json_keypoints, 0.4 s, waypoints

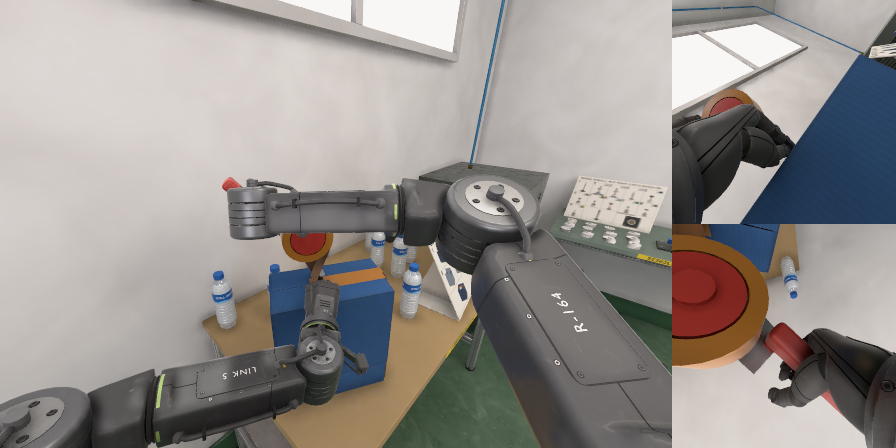R 692 -116 500, 84 -51 17, 46 53 -71, 0, tips 9 16 104, 18 29 81, 4 24 68, -7 21 69, -17 27 73. L 578 -200 304, 79 -16 -59, -48 42 -77, 0, tips 11 -44 101, 18 -44 106, 3 -43 106, -11 -38 102, -23 -40 92. Base. Head -23 24. Camera 136 -37 684, 84 -36 -40, -39 -92 0
{"right": {"points": [590.7, -55.4, 479.4, 687.3, -121.7, 507.2, 696.6, -111.2, 493.0], "thumb": [9.4, 16.1, 104.3], "index": [17.9, 28.9, 80.6], "middle": [3.7, 24.2, 67.8], "ring": [-7.3, 21.3, 68.9], "little": [-17.0, 27.5, 73.1]}, "left": {"points": [482.8, -180.5, 374.2, 573.1, -195.4, 295.9, 582.7, -203.8, 311.2], "thumb": [11.2, -43.5, 100.9], "index": [17.7, -44.4, 106.1], "middle": [2.8, -42.8, 105.5], "ring": [-10.5, -38.4, 102.0], "little": [-23.0, -40.0, 92.0]}, "base": [0.0, 0.0, 0.000], "head": [-0.405, 0.414]}

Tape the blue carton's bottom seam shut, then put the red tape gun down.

{"right": {"points": [599.5, -1.2, 470.1, 695.9, -67.8, 497.9, 705.5, -56.8, 483.3], "thumb": [8.8, 20.0, 104.2], "index": [18.0, 27.0, 79.0], "middle": [3.7, 25.0, 65.5], "ring": [-7.1, 19.7, 65.7], "little": [-12.9, 24.0, 66.8]}, "left": {"points": [486.1, -182.0, 368.1, 575.8, -195.4, 288.9, 585.7, -203.9, 304.0], "thumb": [13.2, -41.3, 102.0], "index": [16.8, -36.7, 103.2], "middle": [3.7, -38.7, 103.6], "little": [-23.1, -39.9, 92.0]}, "base": [0.2, 0.2, 0.000]}
